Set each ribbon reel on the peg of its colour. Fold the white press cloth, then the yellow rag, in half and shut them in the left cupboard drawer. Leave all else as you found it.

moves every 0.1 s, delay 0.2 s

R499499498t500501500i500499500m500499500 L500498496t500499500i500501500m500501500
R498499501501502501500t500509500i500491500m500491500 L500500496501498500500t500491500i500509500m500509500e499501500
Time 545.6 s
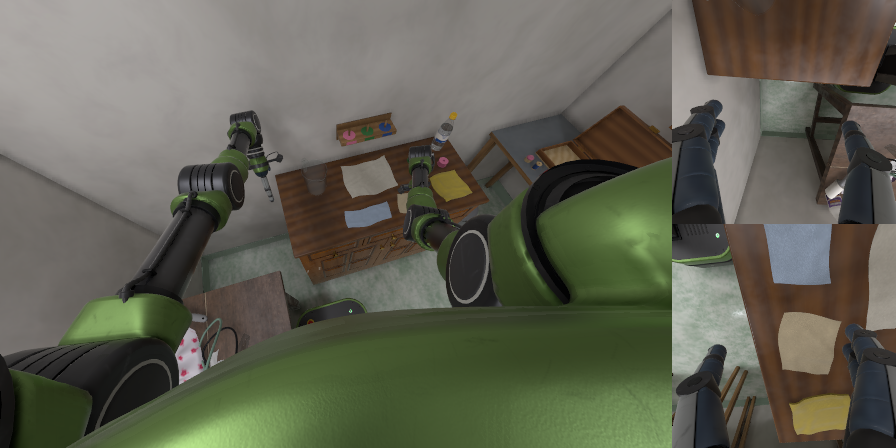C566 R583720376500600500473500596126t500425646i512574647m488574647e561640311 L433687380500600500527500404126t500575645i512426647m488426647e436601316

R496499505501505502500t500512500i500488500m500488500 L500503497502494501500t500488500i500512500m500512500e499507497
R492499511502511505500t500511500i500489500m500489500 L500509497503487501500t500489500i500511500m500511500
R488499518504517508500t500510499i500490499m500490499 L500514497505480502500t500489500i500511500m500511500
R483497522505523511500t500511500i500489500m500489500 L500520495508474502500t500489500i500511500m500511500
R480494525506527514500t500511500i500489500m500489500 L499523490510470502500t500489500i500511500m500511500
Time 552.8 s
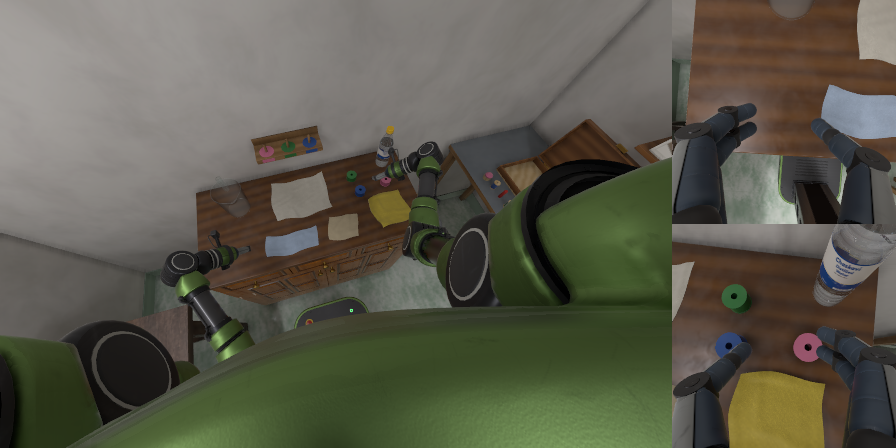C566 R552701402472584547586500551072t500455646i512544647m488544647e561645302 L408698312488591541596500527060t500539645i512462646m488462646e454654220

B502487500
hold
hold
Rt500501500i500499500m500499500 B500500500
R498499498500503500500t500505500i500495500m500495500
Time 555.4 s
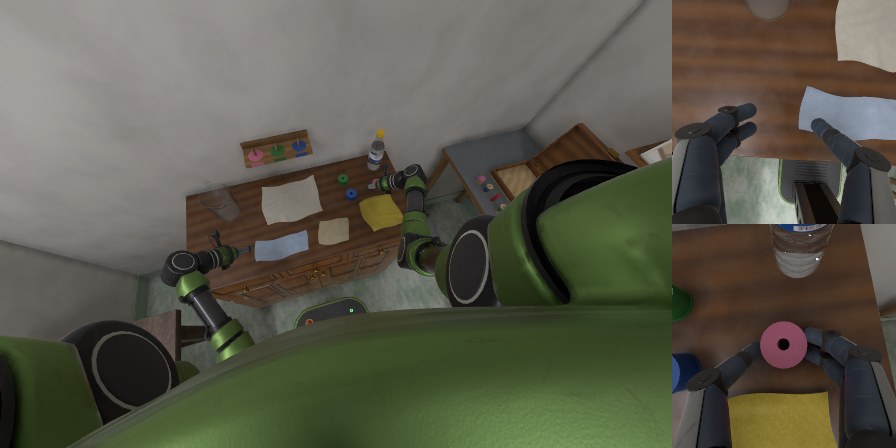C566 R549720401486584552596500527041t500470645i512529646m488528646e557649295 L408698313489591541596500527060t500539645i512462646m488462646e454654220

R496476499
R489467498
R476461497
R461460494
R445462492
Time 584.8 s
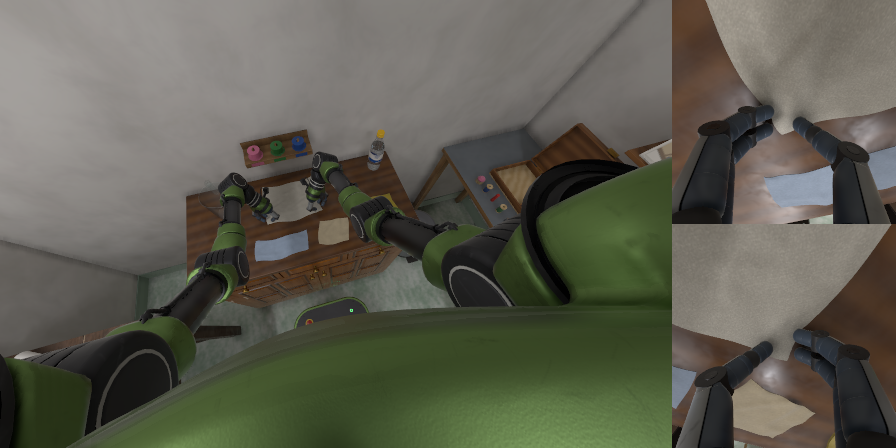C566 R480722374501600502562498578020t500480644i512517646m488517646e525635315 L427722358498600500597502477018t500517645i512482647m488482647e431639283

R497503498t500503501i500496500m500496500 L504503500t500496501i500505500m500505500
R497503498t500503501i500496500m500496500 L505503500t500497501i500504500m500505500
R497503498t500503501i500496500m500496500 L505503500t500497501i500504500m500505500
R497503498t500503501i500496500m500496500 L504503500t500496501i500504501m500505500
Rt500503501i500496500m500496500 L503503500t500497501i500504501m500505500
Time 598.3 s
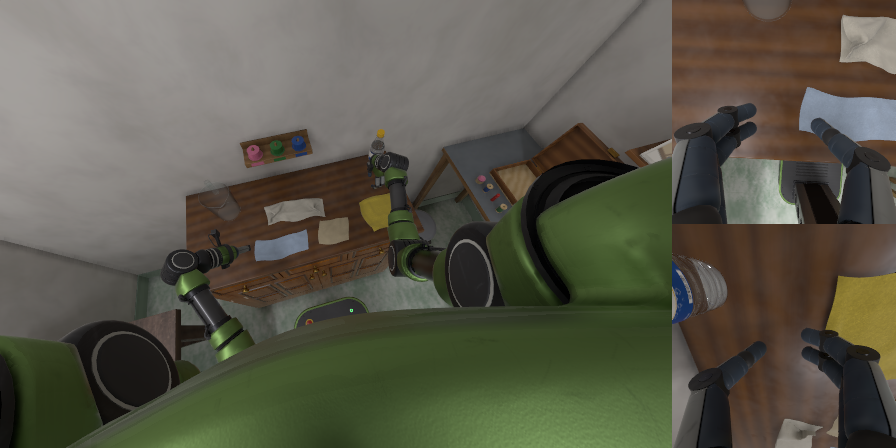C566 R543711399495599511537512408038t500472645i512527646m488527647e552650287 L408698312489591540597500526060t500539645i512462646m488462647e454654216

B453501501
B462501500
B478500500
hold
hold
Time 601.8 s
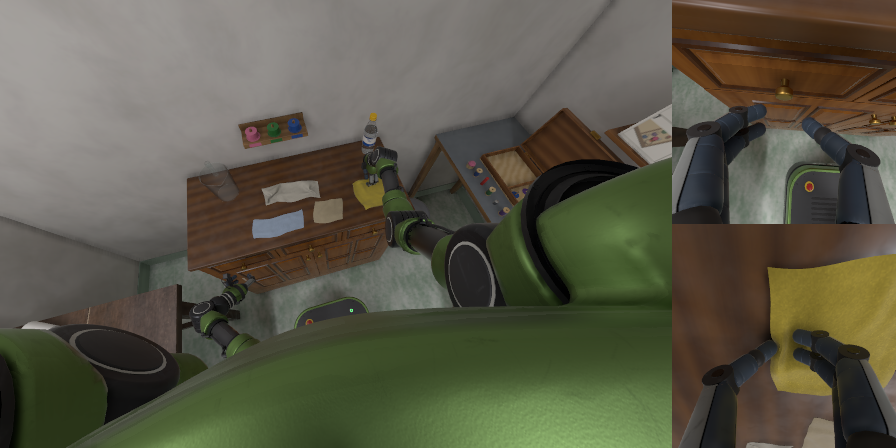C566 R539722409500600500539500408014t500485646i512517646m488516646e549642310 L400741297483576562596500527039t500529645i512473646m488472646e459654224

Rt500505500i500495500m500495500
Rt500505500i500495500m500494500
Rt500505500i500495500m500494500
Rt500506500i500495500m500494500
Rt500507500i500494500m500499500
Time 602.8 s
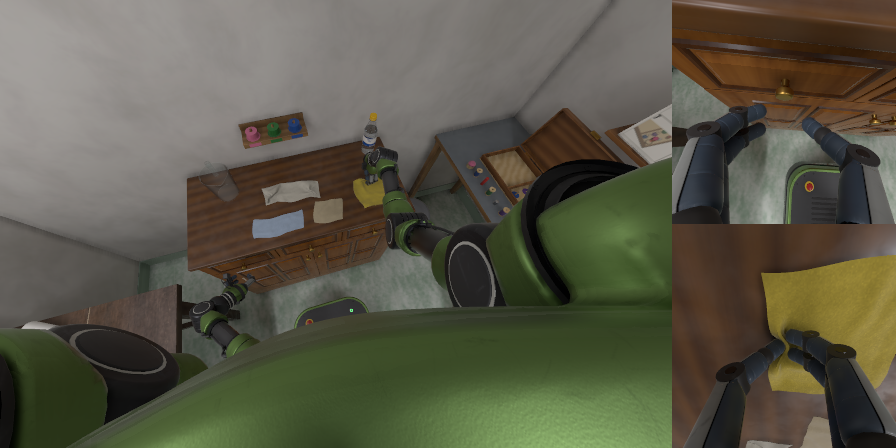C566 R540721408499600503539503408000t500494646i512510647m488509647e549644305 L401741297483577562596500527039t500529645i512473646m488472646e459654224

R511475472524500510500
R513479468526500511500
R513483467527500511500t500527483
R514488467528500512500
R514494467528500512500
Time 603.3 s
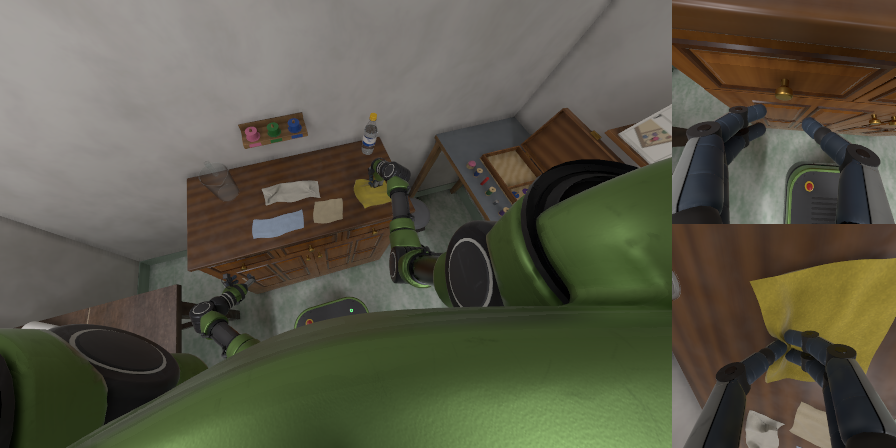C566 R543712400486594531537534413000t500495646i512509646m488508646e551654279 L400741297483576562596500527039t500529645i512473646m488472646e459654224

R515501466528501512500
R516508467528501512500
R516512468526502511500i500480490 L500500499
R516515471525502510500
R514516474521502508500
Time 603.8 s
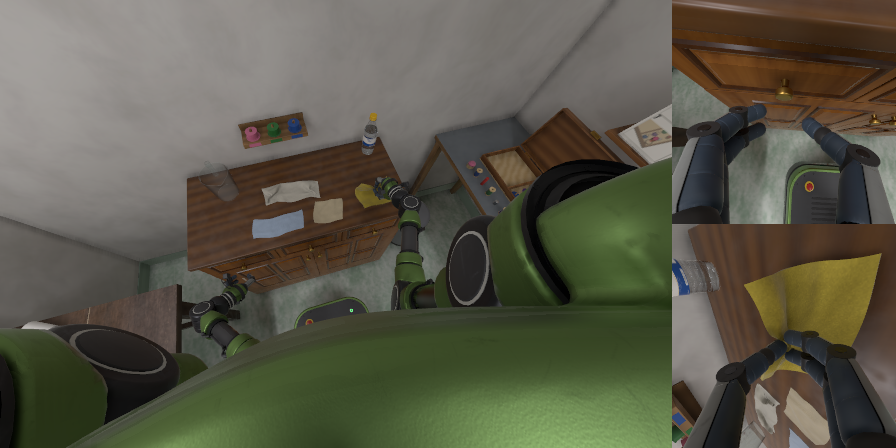C566 R547712388472573562529568433000t500495646i512508646m488507646e550655261 L400741297483577562596500527039t500529645i512473646m488472646e459654224

R512517478517502507500
R509514483513501505500
R507511488509501503500
hold
R502503496
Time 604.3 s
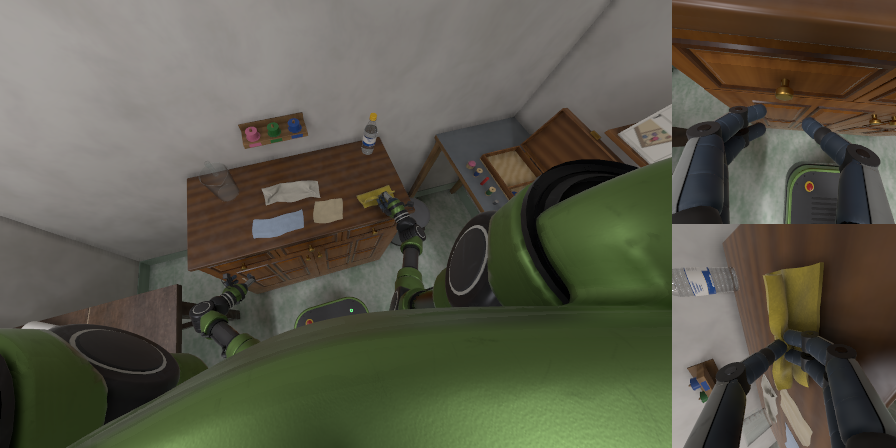C566 R552717379467553578520585452000t500495646i512508646m488507646e549655260 L400741297483577562596500527039t500529645i512473646m488472646e459654224

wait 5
L500500500
hold
hold
hold
L500500499
hold
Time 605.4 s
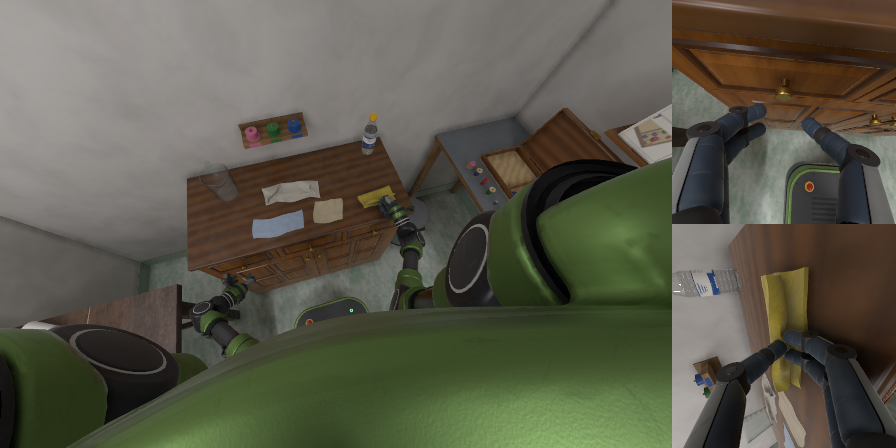C566 R553719378467550580520587454000t500495646i512508646m488507646e549655260 L400741297483577562596500527039t500529645i512473646m488472646e459654224

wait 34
Rt500526484i500481491m500480491 L499502502
Rt500515491i500489495m500489495 L498505506
Rt500497497i500502499m500503499 L496510512
Rt500487499i500510500m500511500 L495514517
Rt500485500i500511501m500513501 L493516520
R500499498t500487501i500510501m500511501 L493516521
R502500494t500495500i500508501m500508501 L494513519
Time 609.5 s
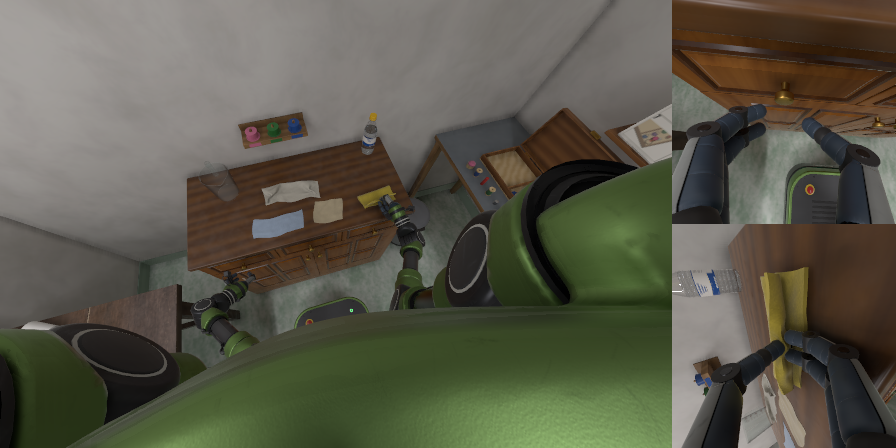C566 R553719378467550580520587454007t500488644i512512645m488512646e549655260 L399745302483577562596500527039t500529645i512473646m488472646e453655226

R504501489t500499500i500507501m500507501 L495510517t500496500i500503500m500504500
R507499482499500500500t500501500i500507501m500507501 L497507513t500495500i500504500m500505500
R509496476498500500500i500507502m500507502 L498505509t500495500
R510490474495500498500m500507502 Lt500495500i500504500m500505500
R509483475491500496500 Lt500495500i500504500m500505500
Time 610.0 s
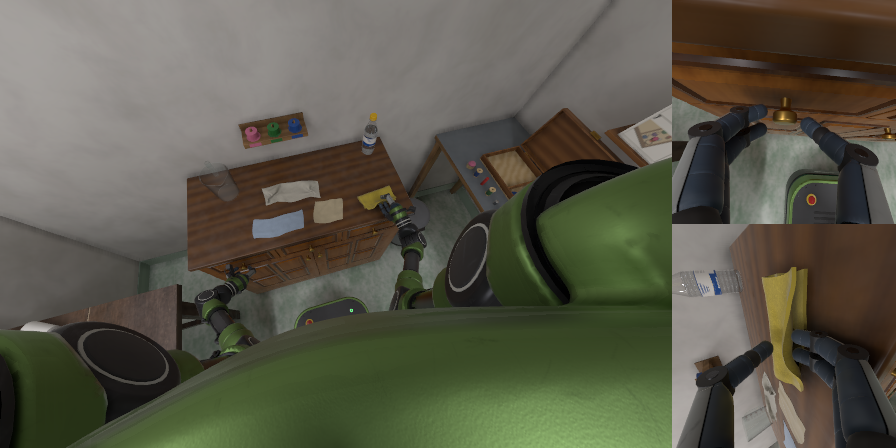C566 R554718375467550580520586454021t500480645i512517646m488517646e548655257 L397750309483577562596500527033t500525645i512475646m488476646e446655230

R507475481486499494500i500500501m500500501 Lt500495500i500504500m500505500
R505469485483499492500i500497499m500497499 Lt500495500i500504500m500505500
R503469488483497489500i500496499m500496499 Lt500501500i500504500m500505500
R500472489486493487500t500495500i500502499m500502499 Li500504501m500505500
R495478489491487484500t500487501i500512500m500512500 Li500504501m500499500
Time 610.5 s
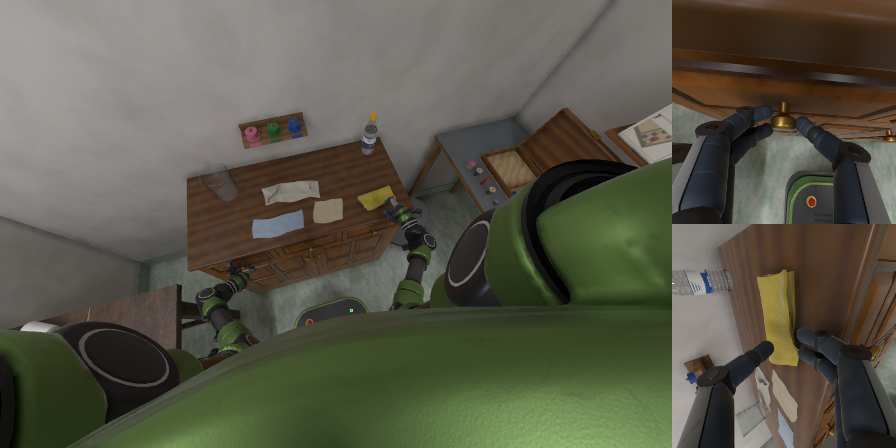C566 R557710367470565570526576441024t500480645i512521647m488521647e542654246 L397750310483577562596500527022t500520646i512481646m488482647e446655231

R491485488495481482500t500482500i500518500m500518500 Li500504501m500499500
R488490487498476480500t500485500 Li500506500
R486493487500473480500 Lt500499499i500502499m500501499
R486493487501472479500 Lt500491497i500507497m500507498
R485494486501472479500t500499500 L500500499t500486495i500509495m500511496
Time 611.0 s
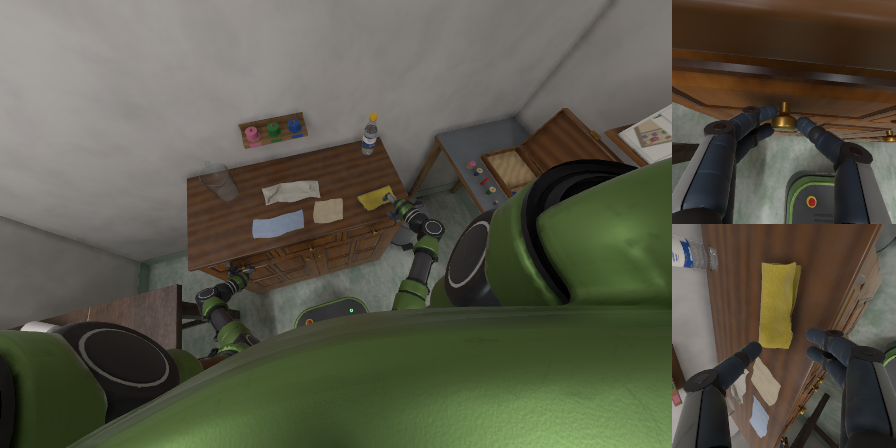C566 R554703362474578557556560443056t500463645i512536647m488536647e542653244 L397750310483577562596500527021t500522646i512485648m488482647e446655231

R485494486501472479500 Lt500486495i500510495
R484494486501472480500 L500499498t500485494i500512495m500512496
R484493486501471480500 L502499493t500483493i500513495m500514495
R484494485501471480500 L504499486499500500500t500480492i500515494m500516494
R484493485502471479500 L507499474498500499500t500478491i500517493m500517493
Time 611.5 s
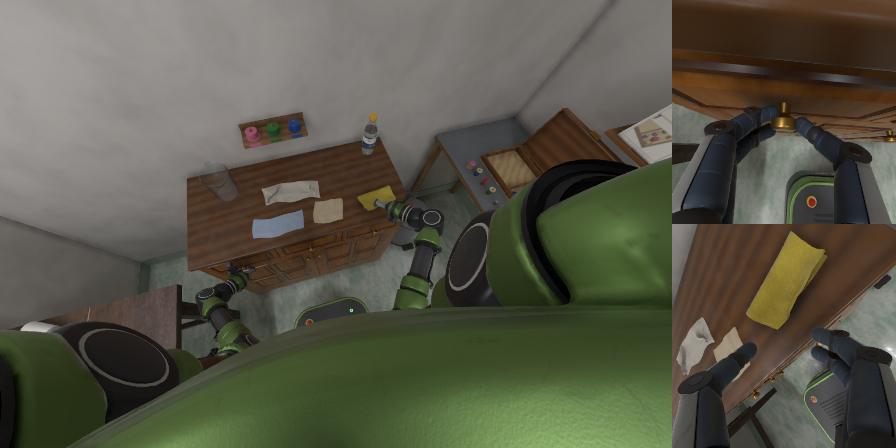C566 R548701357477585548588539472060t500461645i512538647m488538647e544654245 L397750310483577562596500527017t500520644i512487646m488485646e445655230

R484494485502472480500 L511499462497500499500t500476489i500519492m500519492
R485494486502473480500 L513499452496500499500
R486494487501475482500 L515498447495500499500
R488495489501479485500 L516498444495499499500
R491496492500485489500 L516499444495499498500
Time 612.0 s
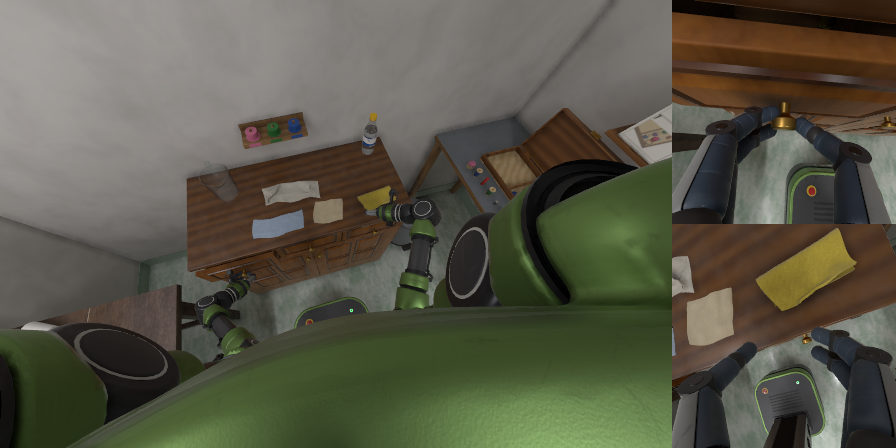C566 R541699351485589543599512510060t500461645i512538647m488538647e546654245 L400750298484579560596500526016t500519644i512487646m488485646e454655226

R495498495500491494500 L516499443495499498500
L515499443494500499500
R499499498500498499500 L515499443494500499500
L515499443494500499500
L515499444494499498500
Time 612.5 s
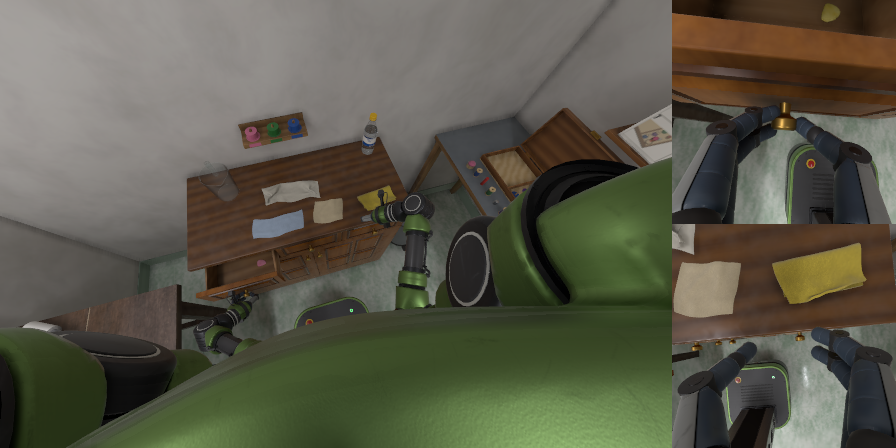C566 R538698349489591541596500526060t500461645i512538647m488538647e547654246 L406750276485583554596500526016t500519644i512488646m488485646e466652228

L515499444494499498500
L515499446494500498500
R500499499 L514499450495500499500
L511499459496500499500
L508499469496500499500
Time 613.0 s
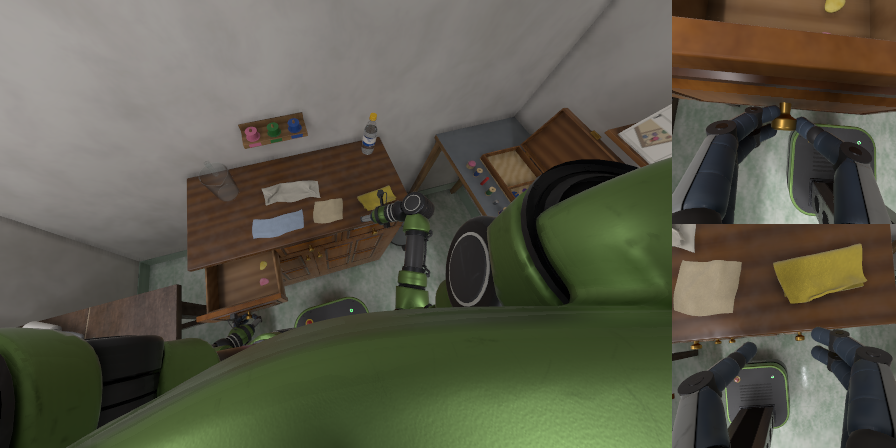C566 R538698349489591541596500527060t500461645i512538647m488538647e547654246 L412750254487586549596500527016t500519644i512488646m488485646e470651239

L505499480
hold
hold
hold
hold
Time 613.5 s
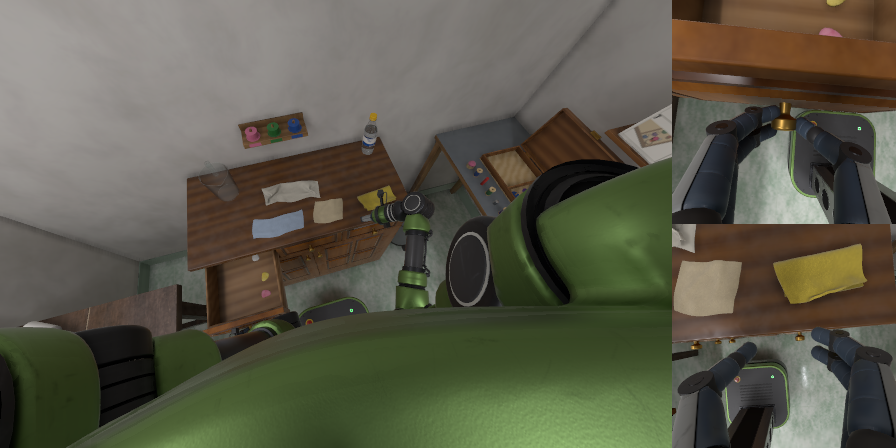C566 R538698349489591541596500527060t500461645i512538647m488538647e547654246 L415750245487588546596500527016t500519644i512488646m488485646e469651243

hold
R493498505499503500500t500505500i500495500m500495500 Lt500488495i500509496m500510496
R484496512498506501500 Lt500501500i500501500m500501500
R469492525495512502500t500505500i500495500m500495500 Lt500501500i500499500m500498500
R456488536493517503500t500505500i500495500m500495500 Lt500502500i500498500m500497500
R445485545492521504500t500502500i500498500m500498500 Lt500503500i500497500m500496500
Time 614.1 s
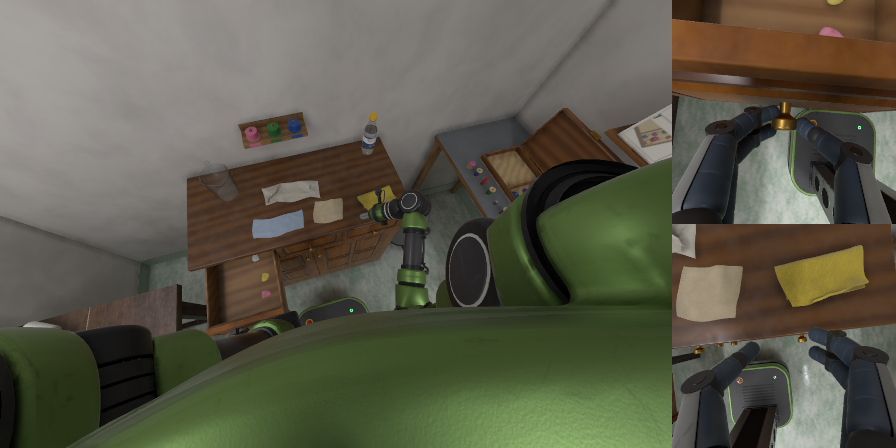C566 R534697353490592539598501521051t500465645i512534647m488534647e549654249 L415750245487588546596500526019t500521645i512486647m488484647e469651244

R438484551491524504500t500511497i500491498m500491498 Lt500508500i500488500m500490500
R434483553491525505500t500504499i500497499m500497499 Lt500510500i500485499m500490500
R432482554491526505500t500511497i500491498m500491498 Lt500506501
R432481555491526505500t500497502i500502501m500502501 L500495498499500501500t500501501i500495500
R432481555490526505500m500502501 L501487496498500502500m500498500
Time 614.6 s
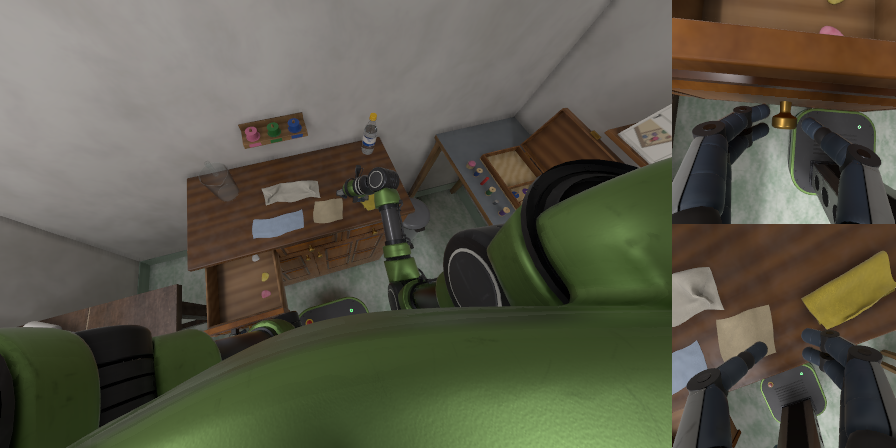C566 R511692372497596529599506489036t500474644i512527646m488527646e548655271 L415750244487588545596500527041t500531645i512472646m488474647e469651243

R433481555490527505500t500494502 L502474494495499504500
R434482555490526505500 L503461493493499507500i500501500
R436482553491525505500 L502448496490499509500
R441483549492524504500 L499442501489499510500t500501500m500499500
R452485539494520503500 L489445510490498508500
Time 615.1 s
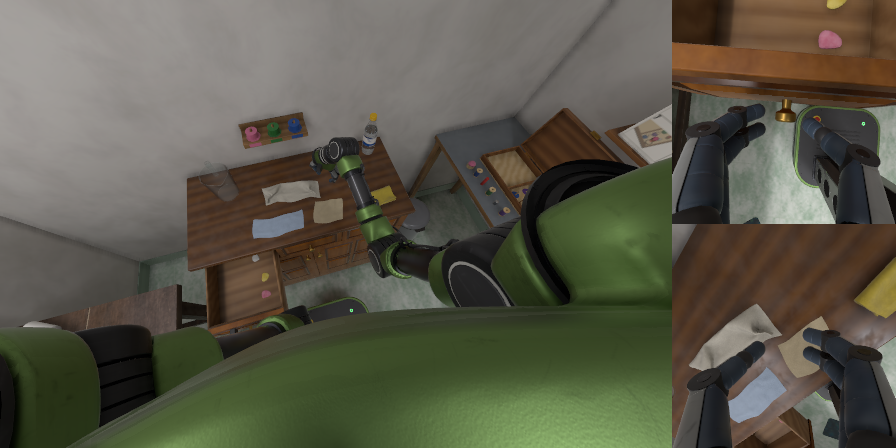C566 R485686394500599515588507453042t500470646i512529647m488529646e534646299 L416739242481590539596508527041t500529646i512471647m488472647e478647248

R465488529496515503500 L477455520493497505500
R479492517 L463472534497497501500
R490496507499504501500 L453487546500497497500
R496498502 L451498558502497494500
L455503568502497492500
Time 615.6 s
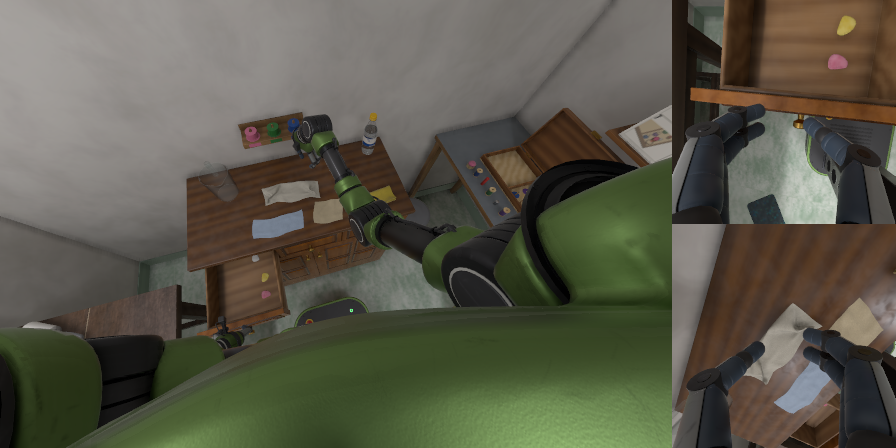C566 R471682406499600509577506437042t500470646i512529647m488529646e524636312 L405724251475593528594517529042t500530646i512471647m488471647e485645234

L467503576500496493500
L480499581499495496500
L495493584498493500500
L506487584498492502500
L515481583499489501500
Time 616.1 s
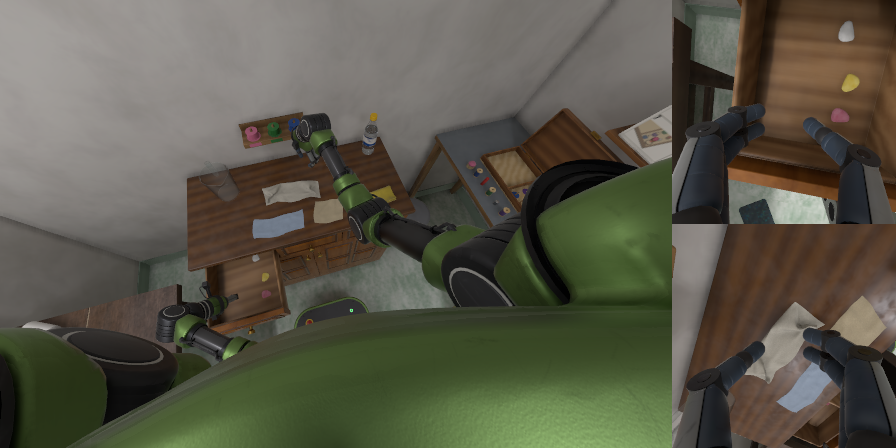C566 R471682406499600508577506437042t500470646i512529647m488529646e524635313 L393724280480595525593511535042t500530646i512471646m488471647e464653222

L520476582500487499500
L523473581501485496500
L524470580501484494500
L525469580501483492500
L525468579501483492500
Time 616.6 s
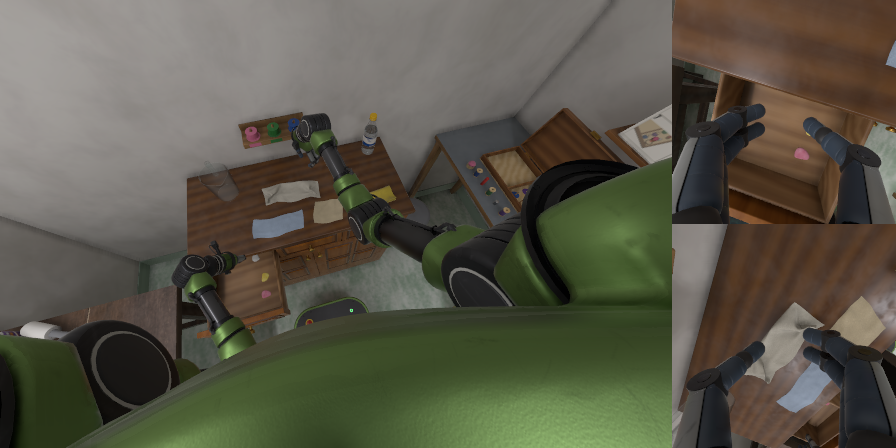C566 R471682406499600508577506437042t500470646i512529647m488529646e524635313 L399715312477595519586511551042t500530646i512471646m488471647e450655224

L525468579501483491500
L525468578501483491500
L525468578500483491500
L524468578500483492500
L524467578500483492500
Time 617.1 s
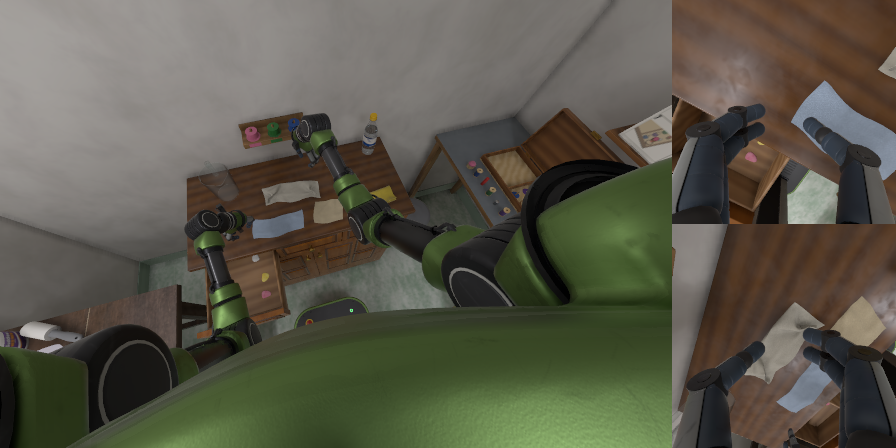C566 R471682406499600508577506437042t500470646i512529647m488529646e524635313 L409703343484598513572502570042t500530646i512471647m488471647e439654244

L524467578500482492500
L524467577500482492500
L524468576500483492500
L523469573501484492500
L522470568501485493500
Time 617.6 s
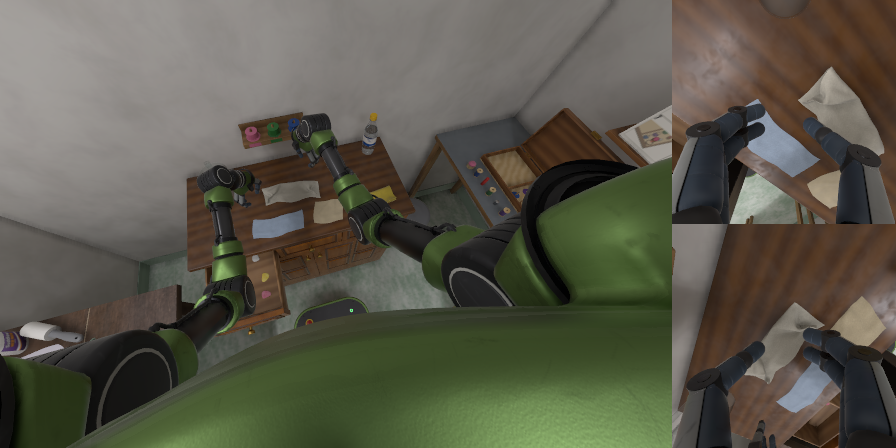C566 R471682406499600508577506437042t500470646i512529647m488529646e524635312 L418691374492599509553497585042t500530646i512471646m488471647e434646270

L518475555501488494500
L513481540501491496500
L508489523
L504494511501497499500
hold
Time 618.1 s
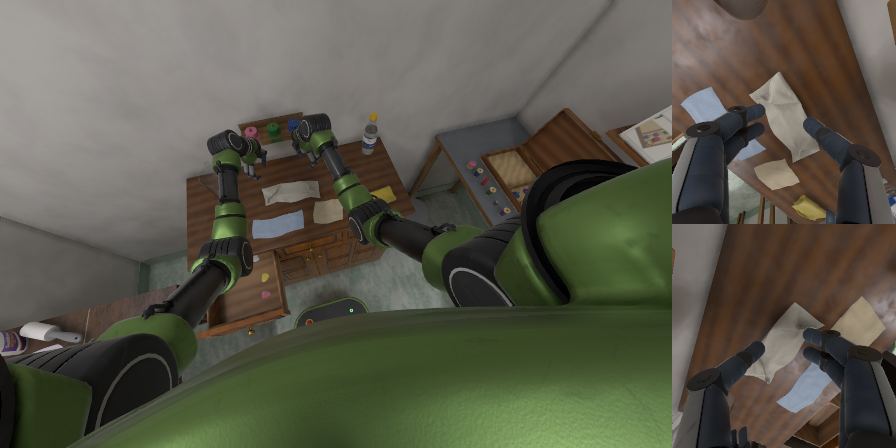C566 R471682405499600508577506437042t500470646i512529647m488529646e524635312 L425682395498600508538493592042t500530646i512471646m488471647e434635289

hold
hold
hold
R500501499 L500500499
R500506499e499505502 L500505498e499505503
R501514498e499514502 L500513498e499513503
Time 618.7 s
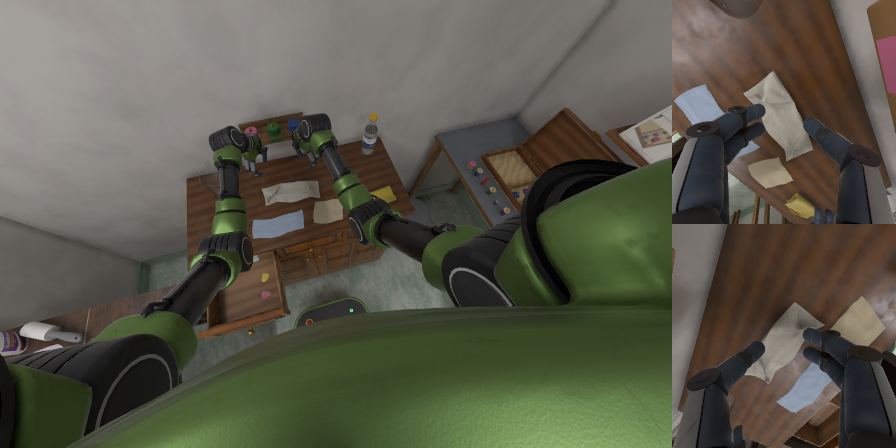C566 R471682405499600508577506437042t500470646i512529647m488529646e524635312 L425682397499600509537492593042t500530646i512471647m488471647e434634290

R501523498e500522502 L501523498e500521503
R501530499e500526501 L501530499e500524503
R500532499e499526502 L501532499e500525503
R500530499e499526502 L500530499e499525503
R500527499e499526502 L500527499e499525503
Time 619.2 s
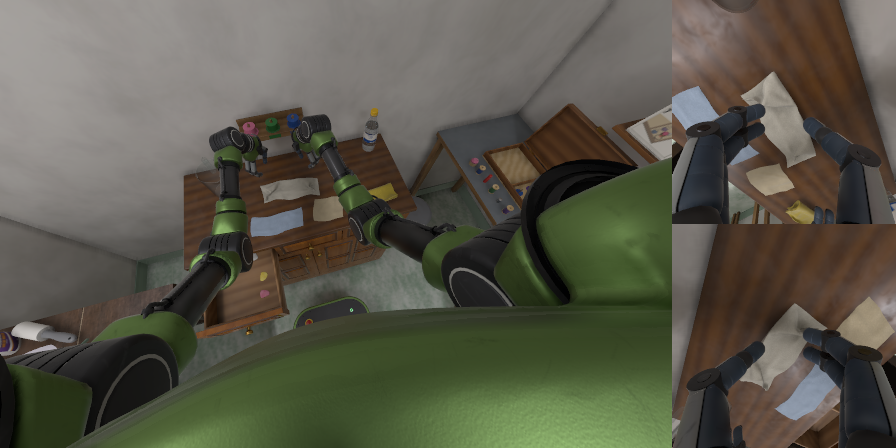C566 R471683405499600508577506437042t500470646i512529647m488529646e524636312 L425683397499600509537492593042t500530646i512471646m488471647e434634290

R501527499e499526502 L500528498e499526503
R501526499e499526502 L500527499e499526503
R501527499e499527502 L501527499e500526503
R500527499e499527502 L501527499e500526503
R500527499e499527502 L501527499e500526503
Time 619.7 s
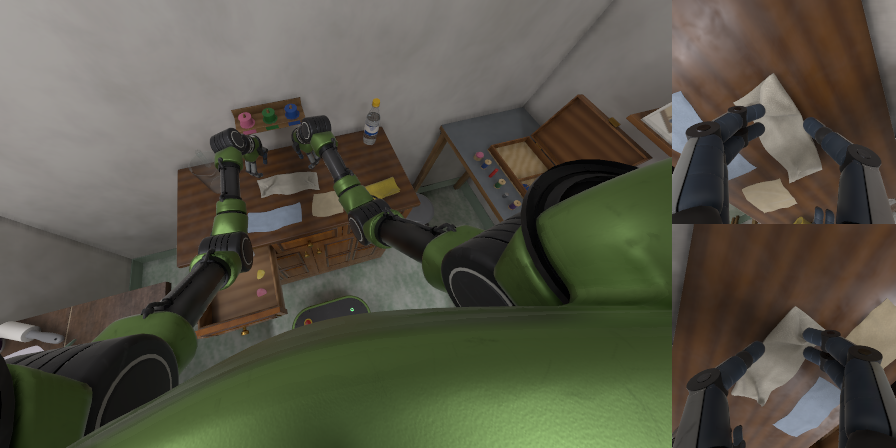C566 R471683405499600508577506437042t500470646i512529647m488529646e524636312 L425684397499600509537492593042t500530646i512471646m488471647e434634290

R500525499e499527502 L500524499e499526503
R500519499e499524502 L500518499e499524503
L500510499
hold
hold
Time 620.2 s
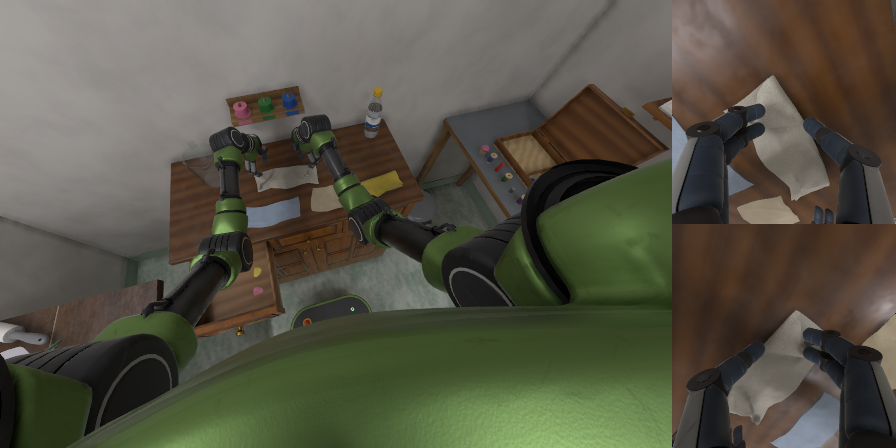C566 R471682405499600508577506437042t500470646i512529647m488529646e524635312 L425682397499600509537492593042t500530646i512471646m488471647e434634290

hold
L501501498499500500500
R500504499499500500500 L500504499498500500500
R500509499497501500500 L499508499496501500500
R499516498495501499500 L498515499495501499500
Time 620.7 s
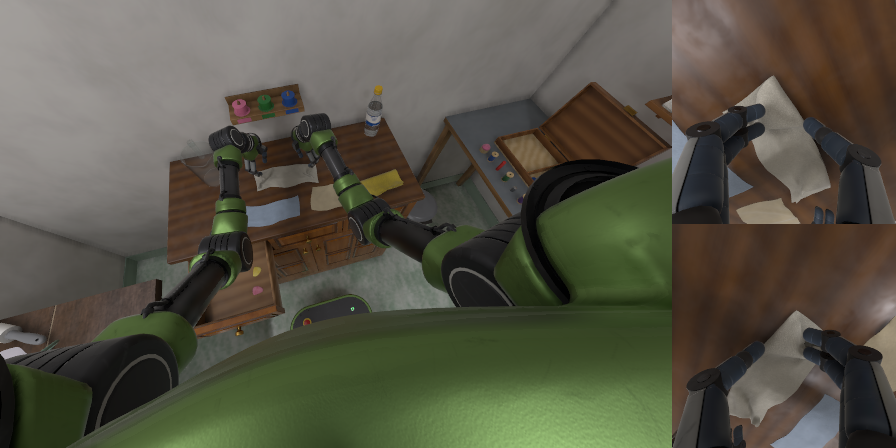C566 R471682406499600508577506437042t500470646i512529647m488529646e524635312 L425682397499600508537493593042t500530646i512471646m488471647e434634290

R499521498494501499500 L498520499494501499500
R498522498495501499500 L498522499494501499500
R499520499496501499500t500504500i500496500m500496500 L498520500t500495500i500504500m500504500
R500516499t500505500i500495500m500495500 L499516499i500505500m500505500
R500511499t500505500i500495500 L500510499499500500500t500494500i500505500m500505500
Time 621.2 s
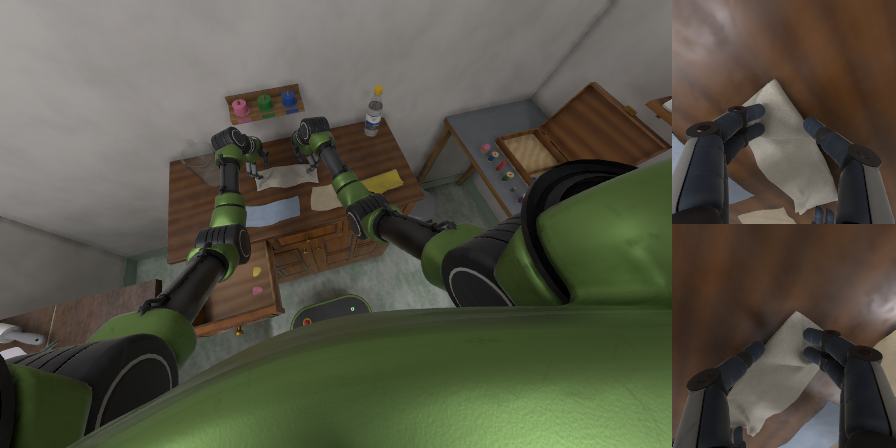C566 R470689405500600501576501435041t500470646i512529647m488528647e523633315 L425690397500600501538500592041t500530646i512472646m488472647e433630294

R500506499t500505500i500495500m500495500 Lt500494500i500505500m500505500
Rt500505500i500495500 L501504498t500494500i500505500m500505500
Rt500505500i500495500m500496500 Lt500494500m500505500
Rt500505500i500495500m500496500 Lt500494500i500504500m500505500
Rt500505500i500495500m500496500 Lt500494500i500504501
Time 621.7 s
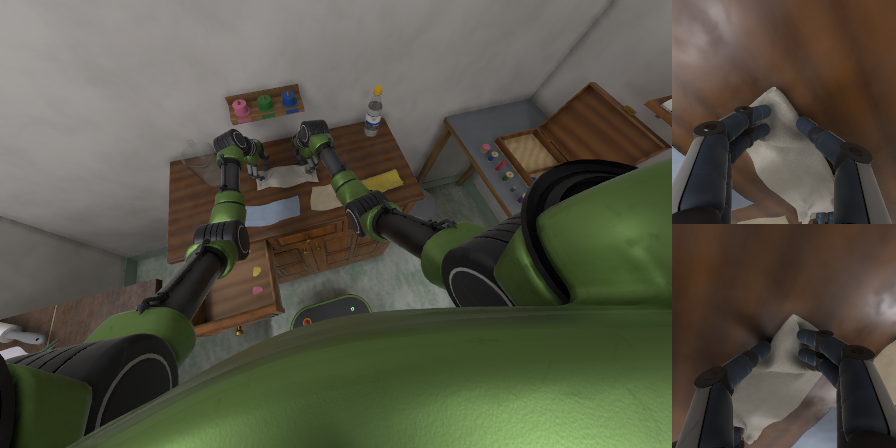C566 R470692406500600500576500435026t500478646i512521646m488522646e522632317 L424692397499600500538500592024t500520646i512479646m488479646e432629296

R501503499t500505500i500495500m500496501 Lt500494500m500504501
Rt500505500i500496500m500496501 Lt500494500i500504501m500504501
Rt500505500i500495500m500496500 Lt500494499i500505500m500504500
Rt500505500i500495500m500496500 Lt500494500i500505500m500505500
Rt500505500m500496500 Lt500495500i500505500m500505500
